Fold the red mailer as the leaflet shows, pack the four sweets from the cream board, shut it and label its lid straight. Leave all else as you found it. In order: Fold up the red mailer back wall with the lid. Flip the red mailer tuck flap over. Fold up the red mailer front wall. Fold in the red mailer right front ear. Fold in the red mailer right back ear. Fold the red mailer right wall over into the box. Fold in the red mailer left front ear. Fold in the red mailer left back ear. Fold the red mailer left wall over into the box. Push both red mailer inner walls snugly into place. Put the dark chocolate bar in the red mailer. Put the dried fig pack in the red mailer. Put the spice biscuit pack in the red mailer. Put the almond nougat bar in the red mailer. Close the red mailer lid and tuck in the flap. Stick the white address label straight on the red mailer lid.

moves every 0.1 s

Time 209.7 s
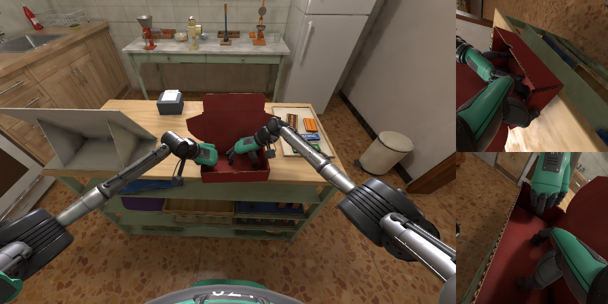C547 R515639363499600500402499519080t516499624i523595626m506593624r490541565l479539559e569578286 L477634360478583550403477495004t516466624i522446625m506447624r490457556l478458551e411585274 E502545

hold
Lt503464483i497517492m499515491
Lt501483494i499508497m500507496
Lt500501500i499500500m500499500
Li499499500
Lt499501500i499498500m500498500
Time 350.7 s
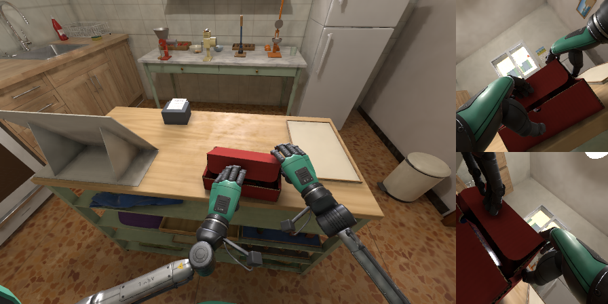C543 R540601346486552584461419544047t514517624i521579626m504579625r487580622l473582609e588600219 L508609329528558576484581444069t515496624i521411625m504412625r487410621l472409609e411598246 E506539

Rt506477499 Lm500500501
R499510503494501495500t507476499
R496511506487501486500t507477499 L500503502m500499501
R494511508481501480500 L501504502498500501500
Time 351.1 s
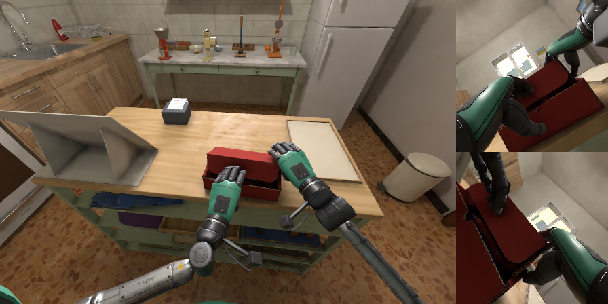C543 R538602348494562578451430552048t514516624i521579626m504579625r487580622l473582609e593597223 L508609329528558576484581444069t515496624i521411625m504412625r488410621l472409609e411598246 E506539

R494512509478502477500 L501504502
R496513506482501479500t508478498 L500504502498500500500
R498513502490497483500t508479498 L500505500497500500500
R499513499496494487500t508481498 L500506498497500501500m500499500
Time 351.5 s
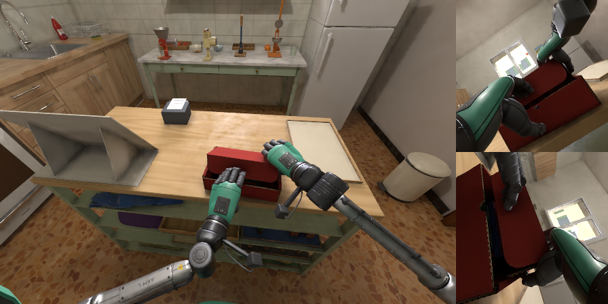C543 R537603349512575566436455563051t514514623i521580626m504579625r487580622l473582609e603588239 L508610328527560575483580442070t515496624i521411625m504411625r488410621l472409609e411598245 E506539

R499513498497494489500t503500501i500494499m500497499r500495500l500495500 L500505497497500501500
R498513498497495489500t502520499i501484498m500493499r500494500l500493500 L499505498497500501500m500499500
R497513499497495490500t502535493i502475495m501489497 L499504498497500501500m500498501
R498512500497496492500i503473495 L500503499
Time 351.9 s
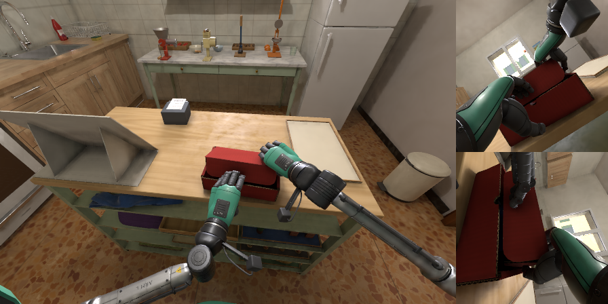C543 R536604348518572567425466556032t517529622i517582625m504570623r487574622l473576609e604585242 L507613326526564572482577439070t515496624i521411625m504411625r488410621l472409609e410598245 E506539

Rm500492498r500497500l500498500
R499511500t499509498i504476497m500496501r500493500l500494500 L500501502m501498500
Rt498497501i504480498m500500502
Rt497491502i504483499m500504502
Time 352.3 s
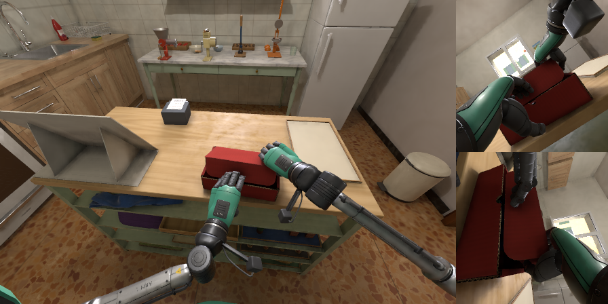C543 R536605348517571568424466555028t518532622i516582625m504566624r487568622l473570609e605584242 L507613326526564572482577439070t515496624i521411625m504411625r488410621l472409609e410598244 E506539

Rt497489502i504485499
Rt498492502i505486500m500504501
Rt499493501i505488500
R499511500495499496500m500503501
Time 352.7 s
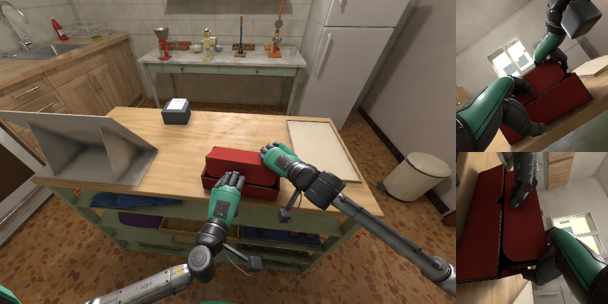C543 R536605348518571568424466556042t516519624i516582626m504570625r487567622l473570609e605585242 L507613326526564572482577438069t515496624i521411625m504412625r488410621l472409609e410598244 E506539

R499512500494498494500t499497500i505489499 Lm500497500
R498512500494498493500t499498500i505489500
R498512500494498493500 Lm500496500
R497513500495498493500t499499500i505489500
